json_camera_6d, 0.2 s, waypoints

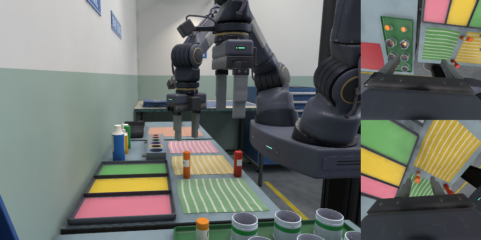R 18 43 776, 0 99 17, 81 -10 59, 50. L 94 -25 518, 0 99 16, -11 -16 98, 110. Base. Camera 291, 0 -99 -16
{"right": {"position": [0.018, 0.043, 0.776], "rotation": [-0.593, -0.134, 0.794, 0.805, -0.097, 0.585], "gripper": 0.050}, "left": {"position": [0.094, -0.025, 0.518], "rotation": [-0.994, 0.015, -0.106, -0.107, -0.164, 0.981], "gripper": 0.110}, "base": [0.000, 0.000, 0.000]}

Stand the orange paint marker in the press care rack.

{"right": {"position": [0.020, 0.056, 0.762], "rotation": [-0.590, -0.135, 0.796, 0.807, -0.098, 0.582], "gripper": 0.050}, "left": {"position": [0.098, -0.022, 0.505], "rotation": [-0.994, 0.015, -0.106, -0.107, -0.161, 0.981], "gripper": 0.110}, "base": [0.000, 0.000, 0.000]}
